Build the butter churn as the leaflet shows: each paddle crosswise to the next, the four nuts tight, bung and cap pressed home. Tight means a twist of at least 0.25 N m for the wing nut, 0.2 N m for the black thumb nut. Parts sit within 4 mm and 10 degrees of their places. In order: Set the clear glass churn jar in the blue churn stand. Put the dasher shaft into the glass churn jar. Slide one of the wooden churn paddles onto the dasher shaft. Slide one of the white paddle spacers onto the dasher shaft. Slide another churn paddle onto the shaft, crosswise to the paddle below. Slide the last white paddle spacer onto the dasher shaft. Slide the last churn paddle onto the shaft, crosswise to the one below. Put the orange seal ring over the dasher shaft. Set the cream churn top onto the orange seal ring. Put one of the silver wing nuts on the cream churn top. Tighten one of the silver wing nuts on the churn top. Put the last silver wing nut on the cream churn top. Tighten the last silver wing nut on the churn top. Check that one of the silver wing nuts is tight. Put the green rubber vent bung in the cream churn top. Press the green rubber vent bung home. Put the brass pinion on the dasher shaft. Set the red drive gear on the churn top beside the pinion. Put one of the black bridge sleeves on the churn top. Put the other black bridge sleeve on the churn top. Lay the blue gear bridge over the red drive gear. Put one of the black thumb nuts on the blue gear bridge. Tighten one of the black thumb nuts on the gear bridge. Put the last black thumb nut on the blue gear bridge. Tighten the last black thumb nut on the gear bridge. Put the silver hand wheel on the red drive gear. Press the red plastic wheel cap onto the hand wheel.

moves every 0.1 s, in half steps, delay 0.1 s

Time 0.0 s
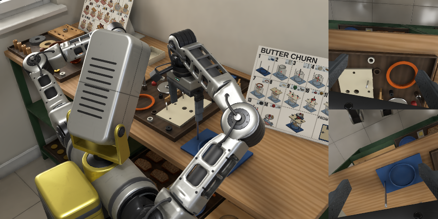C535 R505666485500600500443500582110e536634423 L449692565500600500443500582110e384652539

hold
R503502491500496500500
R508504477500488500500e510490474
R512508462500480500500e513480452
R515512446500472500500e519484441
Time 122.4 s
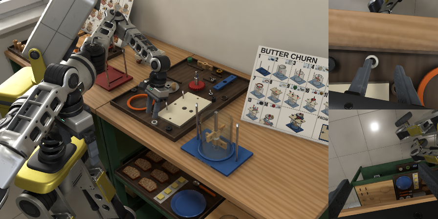C535 R437660437500600500429500570110e404633379 L472729569476596483442500582036e438652627

L511490493
L508494495
L504496495
hold
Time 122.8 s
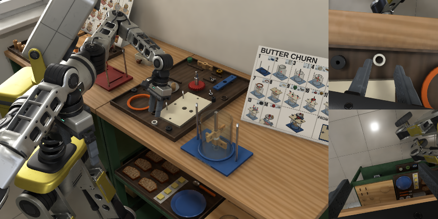C535 R437660437500600500429500570110e404633379 L474727567476596483442500582036e440653626

hold
hold
L500502500500498500500
L500504500
L500506500500496500500
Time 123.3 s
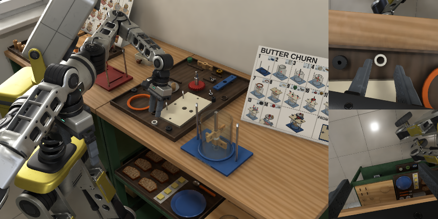C535 R437660437500600500429500570110e404633379 L474727567476596483441500581036e440653626

L501508498500496500500
L501510498500494500500
L501510498500494500500
L501508498500494500500
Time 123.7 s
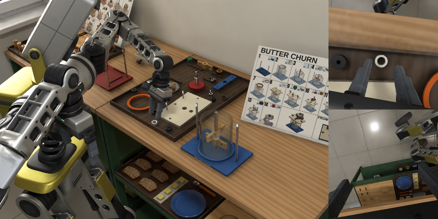C535 R437660437500600500429500570110e404633379 L474729566477596482438500579036e441653626

L501508496500494500500
L501510496500496500500
L501510498500496500500
L499510497500496500500
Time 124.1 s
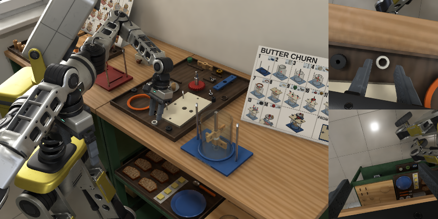C535 R437660437500600500429500570110e404633379 L474731566478596481435500576036e441653626

L499510497500496500500
L499510497
L498508499
L496508499
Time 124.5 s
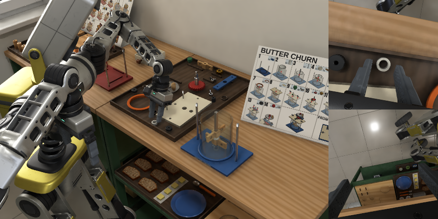C535 R437660437500600500429500570110e404633379 L474733565478596481434500575036e442653626

L498508499
L499506497
L499508497
L498508499
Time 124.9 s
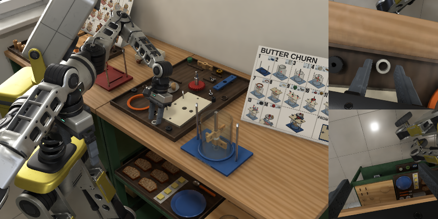C535 R437660437500600500429500570110e404633379 L474735565478596480434500575036e443653626

L500508500
L500506500
L500506500
hold
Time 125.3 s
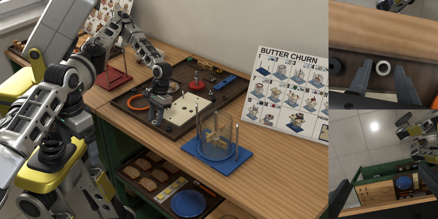C535 R437660437500600500429500570110e404633379 L474737565478596481434500575036e444653626

L500502500
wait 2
L498502499
L499504497500500500464
hold
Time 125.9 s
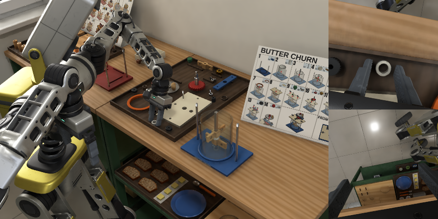C535 R437660437500600500429500570110e404633379 L473737565478596481434500575036e444653626

hold
hold
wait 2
L501492503
L504482506
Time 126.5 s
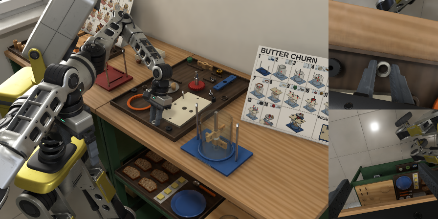C535 R437660437500600500429500570110e404633379 L473737565478596481434500575022e444653626

L506470506e482504504
L509462505
L512456507
L519454507
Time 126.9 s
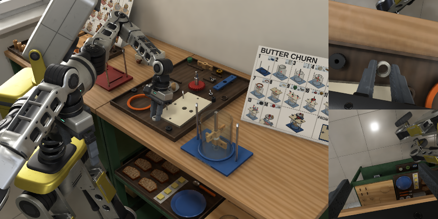C535 R437660437500600500429500570110e404633380 L475730566478596480434500575022e440653626

L528452504500502500500
L539448499500504500500
L548444496500506500500
L555440496500508500500
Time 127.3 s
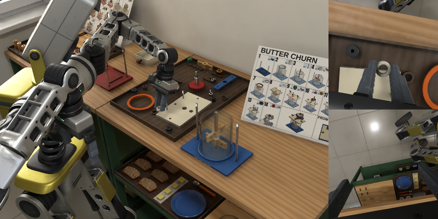C535 R437660437500600500429500570110e404633380 L482718567478596481435500576022e444654626

L555436496500508500500
L555436495500508500500
L556444486502508501500
L557452478502508501500
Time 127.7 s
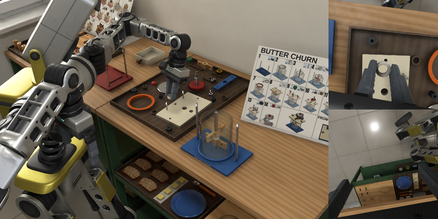C535 R437660437500600500429500570110e404633380 L495704565477596482440500580022e455655622

L558454468500508500500
L557454461500508500500e567492463
L553454453500508500500
L555456450500506500500
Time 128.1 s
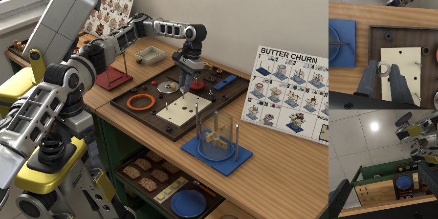C535 R437660437500600500429500570110e404633379 L507693558475596484445500584022e471653613

L555458450500506500500e562484446
L554460451501508498500
L549466452499508497500
L544474456498506499500
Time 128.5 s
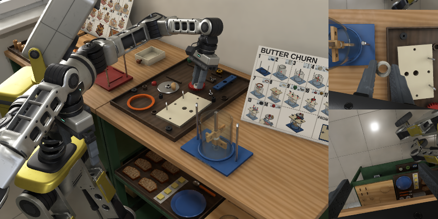C535 R437660437500600500429500570110e404633379 L519684547474596486450500587022e484650601

L531486460500504500500
L519496464
L512506466
L507510469
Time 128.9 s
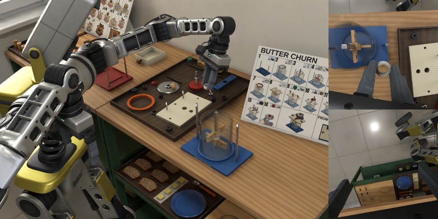C535 R437660437500600500429500570110e404633379 L525682538474595486452500588022e490649592

L507512470
L507514469
L508514467e509496480
L509512469
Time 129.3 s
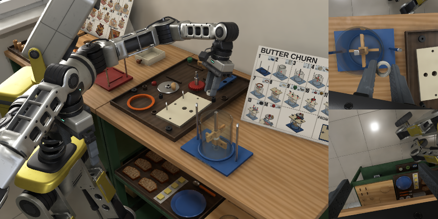C535 R437660437500600500429500570110e404633379 L527685531474595486452500588022e493649588

L508508471
L508508473
L508510473
L508512471
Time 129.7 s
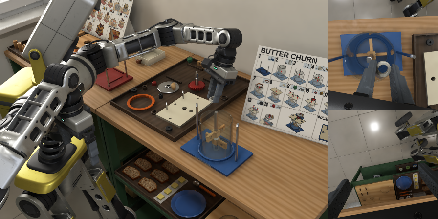C535 R437660437500600500429500570110e404633380 L529687524474595486452500588022e495649582

L508510477
L506506483
hold
hold
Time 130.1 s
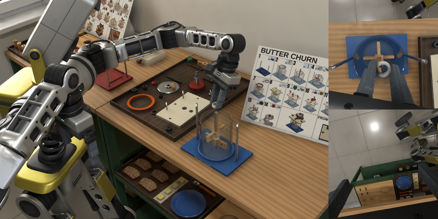C535 R437660437500600500429500570110e404633380 L530688520474595486452500588022e496650579

L500500500
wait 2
L500502500
L500506500
L500510500
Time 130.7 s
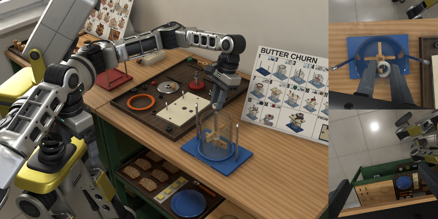C535 R437660437500600500429500570110e404633380 L530689520474596486452500588022e496650579

L500512500
L500512500
L503512499
L503510499
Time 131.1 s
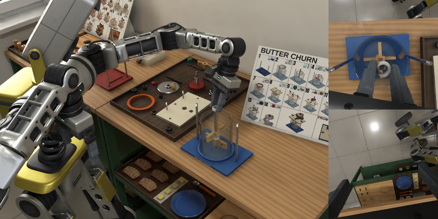C535 R437660437500600500429500570110e404633380 L531692519474596486452500588022e496651579

L500506500
L500506500
L501506498
L499506497
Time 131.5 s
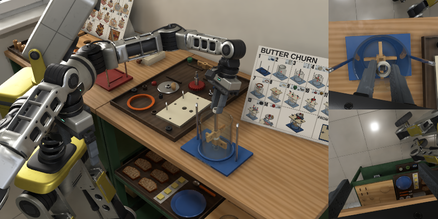C535 R437660437500600500429500570110e404633380 L531693519474596486452500588022e496652579

L500504500
L501504503
L499506502
L500508500
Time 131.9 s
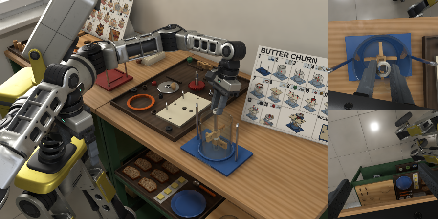C535 R437660437500600500429500570110e404633380 L531694519474596486452500588022e496653579

L500508500
L500508500
L500508500
L498510499
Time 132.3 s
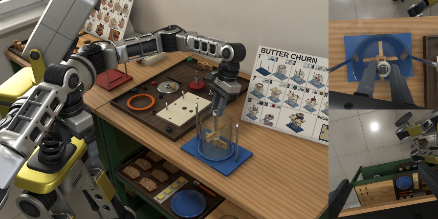C535 R437660437500600500429500570110e404633380 L531696519474596486452500588022e496653580

L498510499
L499510497
L499510497
L501510498
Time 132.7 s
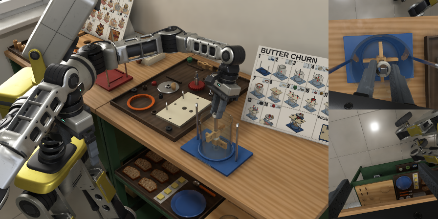C535 R437660437500600500429500570110e404633380 L530698519474596486452500588022e496654580

L502510501
L502510501
L502510501
L500512500
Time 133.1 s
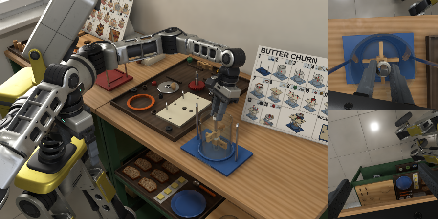C535 R437660437500600500429500570110e404633380 L531701519474596486452500588022e496655580

L500512500
L499512502
L500512500
L500512500
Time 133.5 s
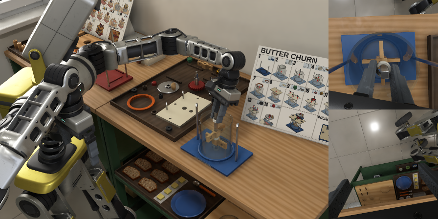C535 R437660437500600500429500570110e404633380 L531703519474596486452500588022e496656580

L501512498
L500510500
L500510500
L500510500
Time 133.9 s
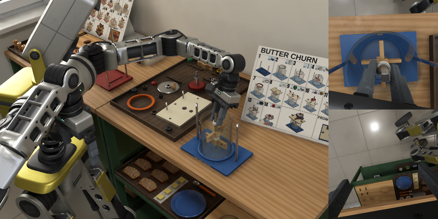C535 R437660437500600500429500570110e404633380 L531706519474596486452500588022e496658580

L500512500
L500512500
L500512500
L500510500
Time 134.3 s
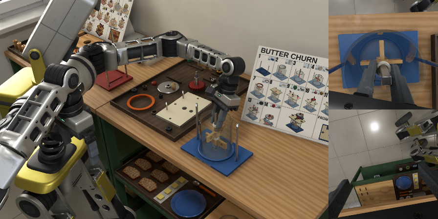C535 R437660437500600500429500570110e404633380 L531709519474596486452500588022e496659580

L500510500
L500512500
L500512500
L500508500
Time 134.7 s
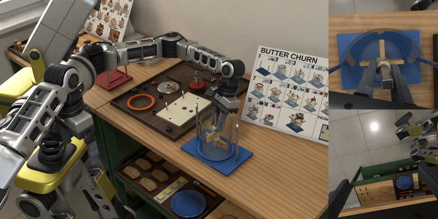C535 R437660437500600500429500570110e404633380 L531711519474596486452500588022e496660580

hold
hold
hold
L500500500500500500514
L500500500500500500512
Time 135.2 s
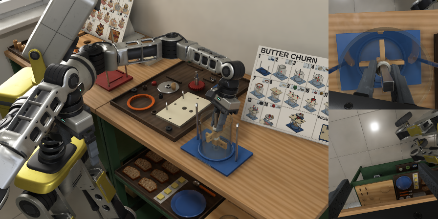C535 R437660437500600500429500570110e404633380 L531711519474596486452500588025e496660580

hold
hold
hold
hold
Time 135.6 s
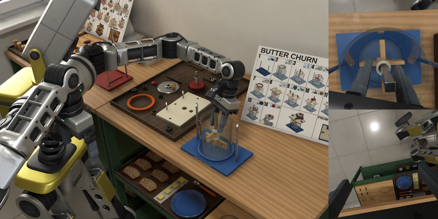C535 R437660437500600500429500570110e404633380 L531711519474596486452500588034e496660580

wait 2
L499480502e498484506
L497460501
L499438497
L501422496500500500505
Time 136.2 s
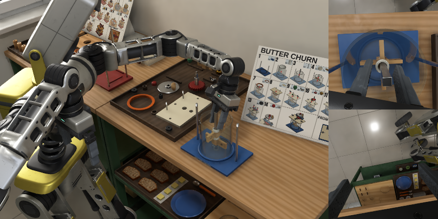C535 R437660437500600500429500570110e404633380 L530706519474596486452500588034e496656580

L501426509501500498500
L499438527501498496506
L494458551504496495500
L492476567507496492510
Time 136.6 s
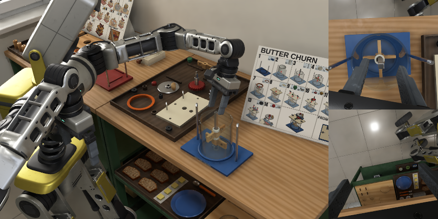C535 R437660437500600500429500570110e404633380 L530690523476596486451501587045e494651584

L490490579509496488500
L488496585507496488509e458494568
L489498588507496488500
L491498588509494488510
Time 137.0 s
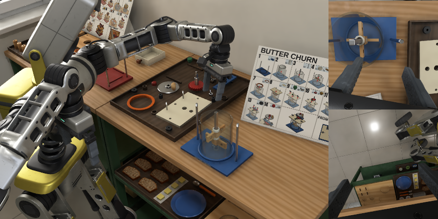C535 R437660437500600500429500570110e404633380 L528688541486599491449500586064e486650598

L493498589508494490500
L496500592508496490505
L499504591508496490500
L498510587508496490504
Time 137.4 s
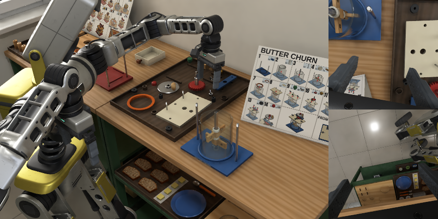C535 R437660437500600500429500570110e404633380 L527688561495600496445500584079e475651610

L499516585508496490500
L499520585508494490503
L498522587508494490500
L499520589508496490504
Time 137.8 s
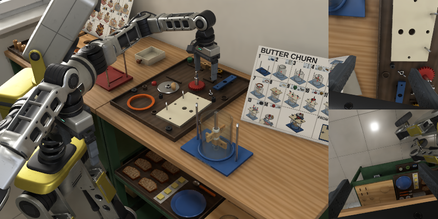C535 R437660437500600500429500570110e404633380 L527692580502600502442500581086e464654617

L500520587508496490500
L501522585508494490503
L502522588509494493500
L503518591509496493504
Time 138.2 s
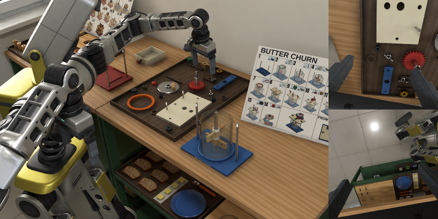C535 R437660437500600500429500570110e404633380 L527696600510599508439500579093e455655622

L504520589508496490500
L505522585508496490503
L503524584508496490500
L503526584508494490504
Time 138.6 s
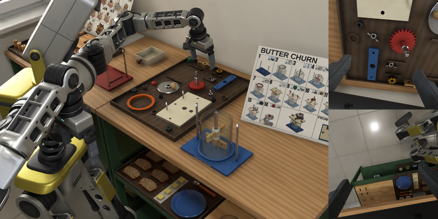C535 R437660437500600500429500570110e404633380 L528701620516598514437499577100e448655625

L500522583508494490500
L498516582508496490503
Re501500498 L498516582508496490500e482506504
L497520580508494490503
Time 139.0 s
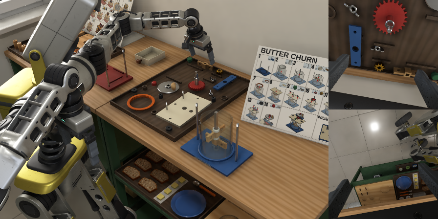C535 R437660437500600500429500570110e404633380 L528706638522595520434499575107e443655626

L499522574508496490500
L499526568507496492500
L504526555
L506526543503500497500
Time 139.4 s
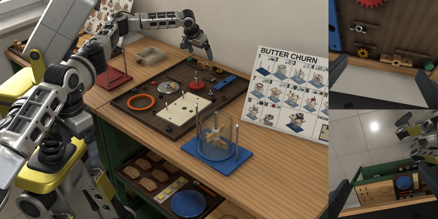C535 R437660437500600500429500570110e404633380 L528711654527593526431500572110e443655626

L508524537503500497500
L509522535503498499500
L509524535503498499500
L507528534
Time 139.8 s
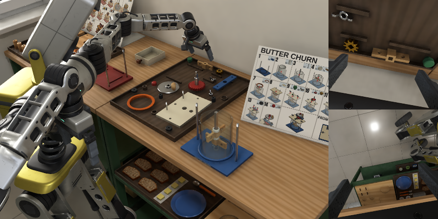C535 R437660437500600500429500570110e404633380 L530717663528592527431500572110e447656625

L509528535503500497500
L511528534
L508524526
L506516517501500498500
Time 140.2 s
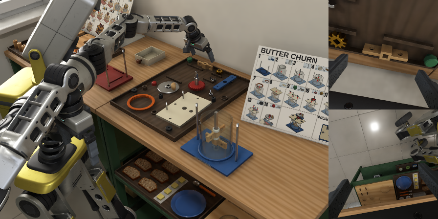C535 R437660437500600500429500570110e404633380 L532723670530591529431500572110e453656623

hold
hold
hold
hold
